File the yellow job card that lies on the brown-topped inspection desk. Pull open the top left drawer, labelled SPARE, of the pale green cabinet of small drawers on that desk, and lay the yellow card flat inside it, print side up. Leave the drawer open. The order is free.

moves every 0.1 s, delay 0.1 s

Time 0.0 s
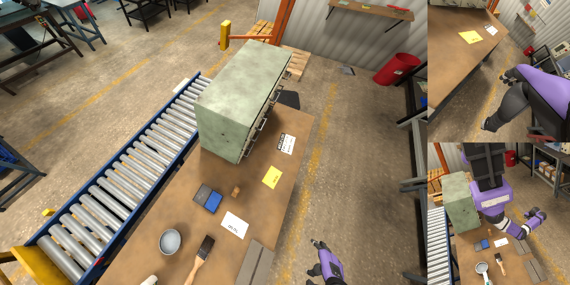C561 R603687222500600500550500587093t515490622i521603619m504605623r487605619l472601598e524638186

hold
B500497500
B500491500
B500481500
B500471500
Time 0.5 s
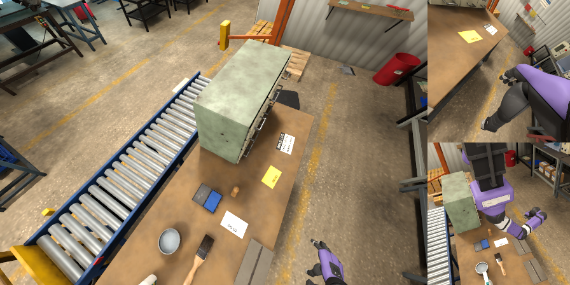C561 R602687222500600500550500587093t515490622i521603619m504605623r487605619l472601598e523638186

B500461500
B500452500
B500445500
B500438501
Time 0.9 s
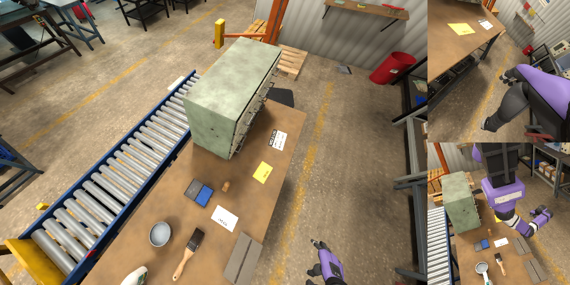C561 R602687222500600500550500587093t515490622i521603619m504605623r487605619l472601598e521638187

B500433501
B500429500
B499426500
B499425500
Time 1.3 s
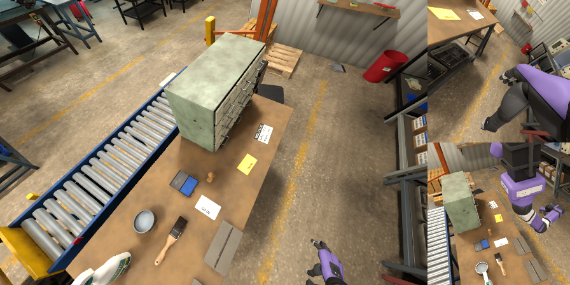C561 R603687222500600500550500587093t515490622i521603619m504605623r487605619l472601598e520638188

B500425501
B500426500
B500429500
B500433500
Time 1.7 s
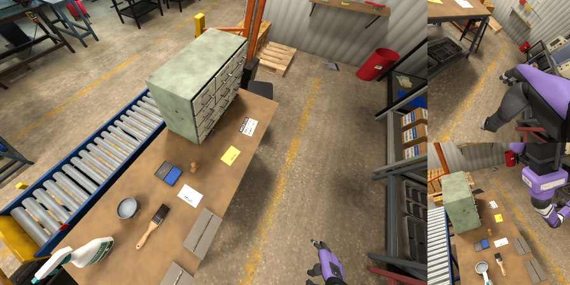C561 R603687222500600500550500587093t515490622i521603619m504605623r487605619l472601598e520638188

B500439501
B499445500
B500453500
B500461500
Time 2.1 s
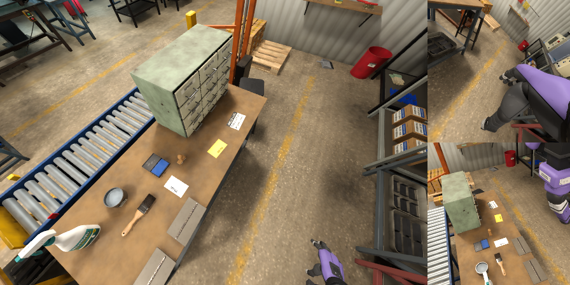C561 R603687222500600500550500587093t515490622i521603619m504605623r487605619l472601598e521638187

B500471500
B500481500
B500491500
hold
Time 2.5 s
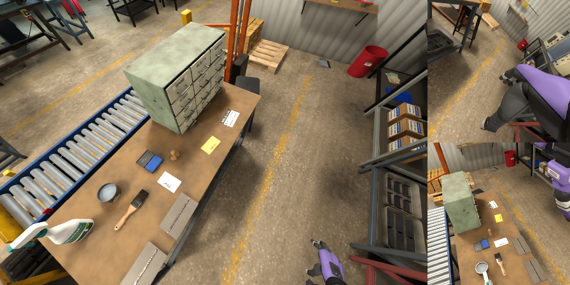C561 R603687222500600500550500587093t515490622i521603619m504605623r487605619l472601598e523638186

hold
hold
hold
R490496512501499495500t500502500i500498501m500498500r500498500l500498501
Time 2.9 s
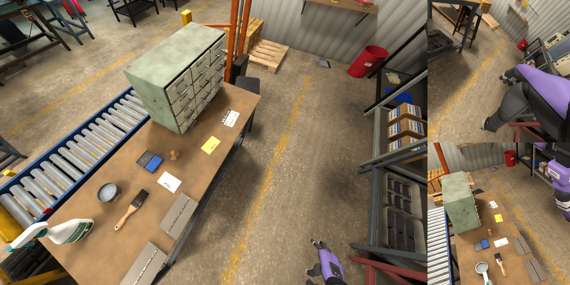C561 R603687222500600500550500587093t515490622i521603619m504605623r487605619l472601598e524638186

R479492525502498489500t500511500i500490503m500489500r500489500l500492504
R466489537503497487500t500512500i500489503m500488500r500488500
R464486540504496487500t500511500i500489503m500488500r500489500
R464485543505495489500t500512500i500489502m500488500r500490500l501494502
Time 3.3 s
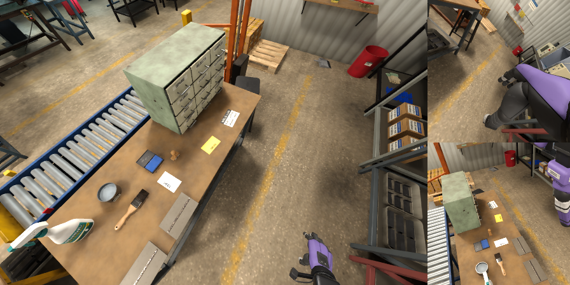C561 R594683232513599503547491588079t515500622i521594622m504595623r488595620l472595602e512644189

R464486543506494490500t500511500i500489501m500488500r500489500l501494502
R465486543506493492500t500509500i500488500m500488500r500490500
R464486543506493493500t500506500i500491500m500488500r500490500l500497502
R465486543506492494500t500505500i500491500m500488500r500489500l500497501
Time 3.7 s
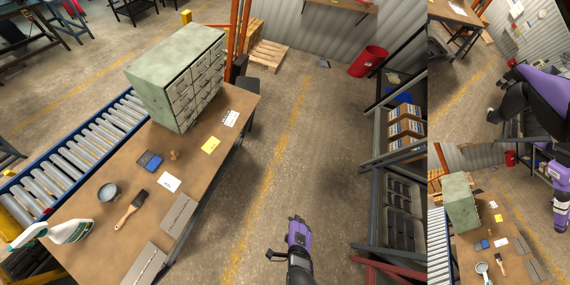C561 R580677250525596512537479590053t515512622i521580623m504580623r488582620l473588604e495649193

R464486543507491494500t500505500i500489500m500489500r500488500l500495502
R466486542507491495500t500506500i500493500m500494500r500494500l500492502
R465486542507491496500t500507500i500495500m500497500r500495500l500493502
R466485542507490496500t500508500i500498500l500491502
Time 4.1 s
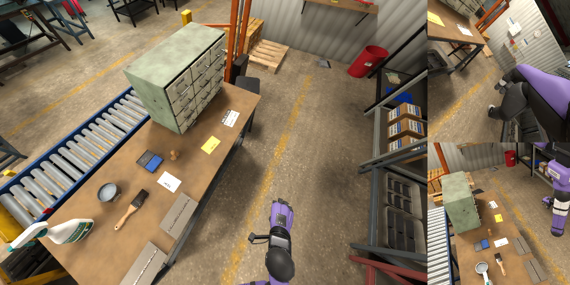C561 R566672267530592523524469592036t515518622i521570623m504569623r488571620l472582606e485651194

R466485542507490496500t500508500l500491501
R466485542507489496500t501507498i500494499m500497499l500492501
R465485542507489497500t500503500i500499500m500499500l500498500
R466486542507489497500i500501500l500498500
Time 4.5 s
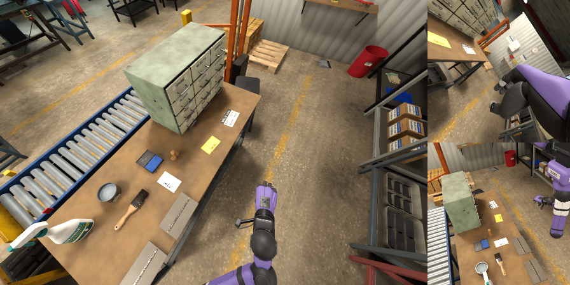C561 R552665284531588536509460591024t516528622i521566623m504567623r488569620l472572608e480651194

R466487542507489498500m500501500
R466487542507489498500
R466486542507490498500
R466485542507490498500
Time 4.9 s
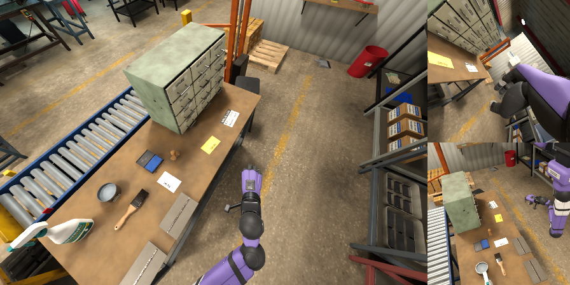C561 R538660301527583548495452587026t515527622i521568623m504567623r488569620l472571608e481651195

R467485542507490498500
R468486542507490499500
R467486542507491499500
R467486542507491500500
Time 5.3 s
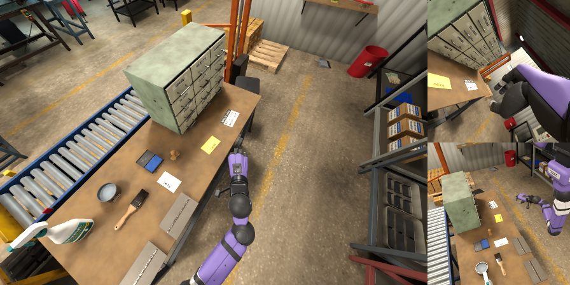C561 R524654318522578559482444581026t515527622i521568623m504568623r488569620l472571608e483651200

R466486543507492500500
R466486543506492500500
R465486543506493500500
R466484543506493500500
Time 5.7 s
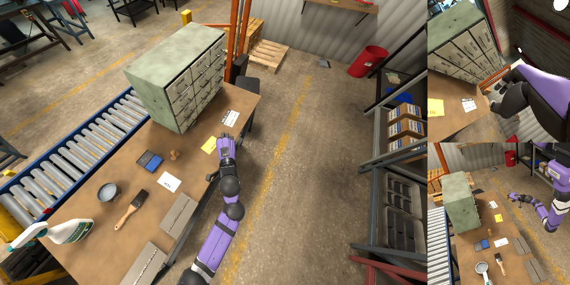C561 R510648336515573567473438574026t515527622i521568623m504568623r488569620l472571608e486649208

R466485542506494500500
R466485542505494500500
R466487541504495500500
R466486542504495501500
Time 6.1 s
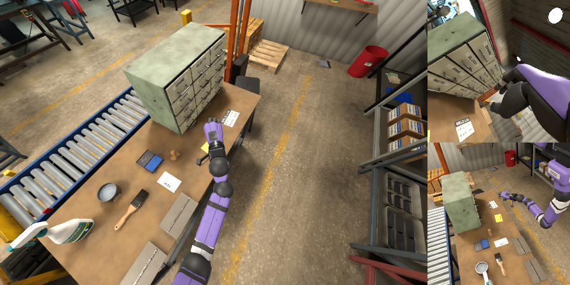C561 R496642353509568573468433566026t515527622i521568623m504568623r488569620l472571608e487646220

R466486542504496501500
R465485543504497501500
R465485543503497500500
R465485543502497500500
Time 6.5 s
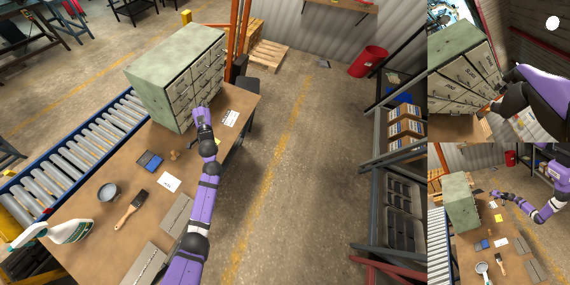C561 R482636370504564577465429561026t515527622i521568623m504568623r488569620l472571608e486641234

R466485542502498500500
R467486541
R469488539500499500500
R477495536
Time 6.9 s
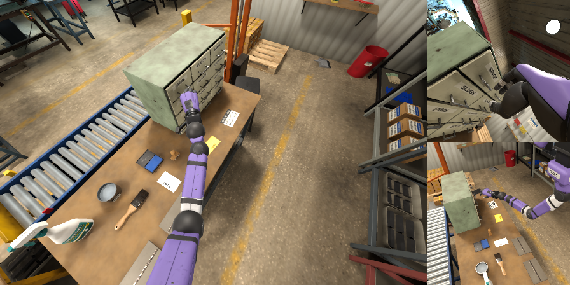C561 R467630389502563578463428559026t515527622i521568623m504568623r488569620l472571608e480629252

R485504530
R492511524
R496512521
R498512517
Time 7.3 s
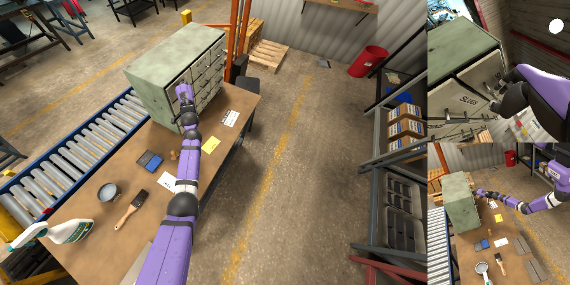C561 R462632398502563578463428559026t515527622i521568623m504568623r488569620l472571608e478622260

R499510511
R500506505
hold
hold
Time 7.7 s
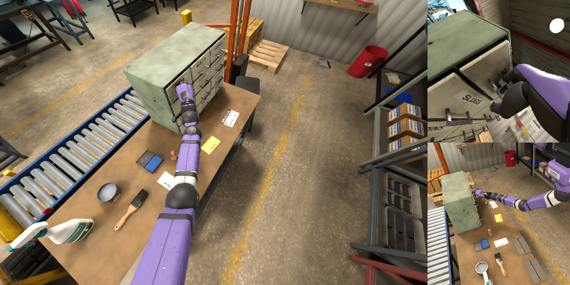C561 R462635402502563578463428559026t515527622i521568623m504568623r488569620l472571608e478616266

hold
Ri500493499
Ri500484496
Ri500484496
Ri499484494
Ri499485493
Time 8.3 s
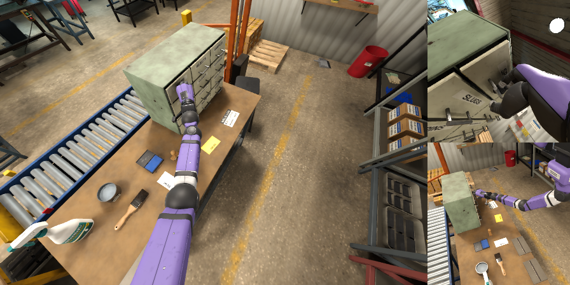C561 R462635402502563578463428559020t515527622i521556621m504568623r488569620l472571608e478616266

Ri499485493
Ri499486492
Ri499488492
Ri500491494
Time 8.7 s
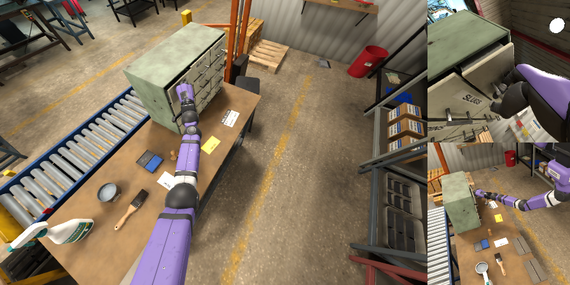C561 R462635402502563578463428559012t515527622i520541614m504568623r488569620l472571608e478616266

Ri499497499
Ri500502502
Ri501506504
Ri502512506
R505500497i503514506
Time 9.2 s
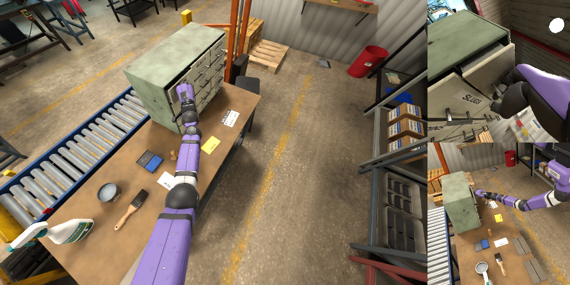C561 R462636402502563578463428559012t515527622i520541614m504567623r488569620l472571608e478616266

R515500491i500504502
R525501485i499496498
R531502482i498491496
R533502481i499485492
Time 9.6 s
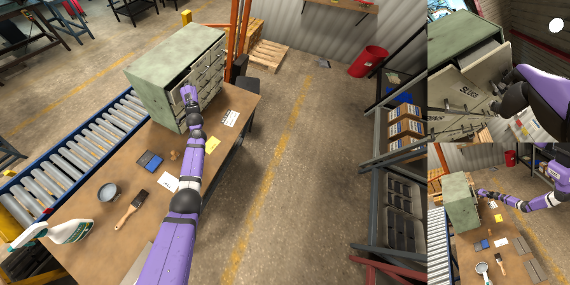C561 R468635399502563578463428559016t515527622i521549618m504568623r488569620l472571608e481619262

R533502480i499486492
R533501481i500486491
R533500481i499491494
R533499481i499498498
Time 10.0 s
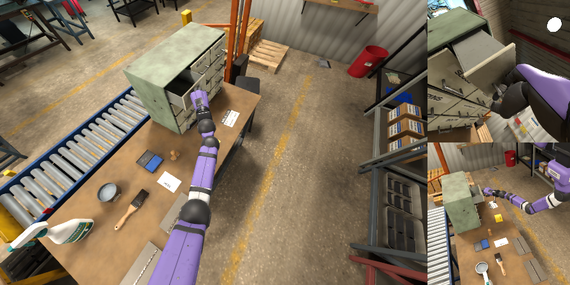C561 R481636391502563578463428559010t515527622i520537612m504567623r488569620l472571608e487626256

R533500481i500504502
R531500482i502510506
R529499484i502513507
R521500488i502512506
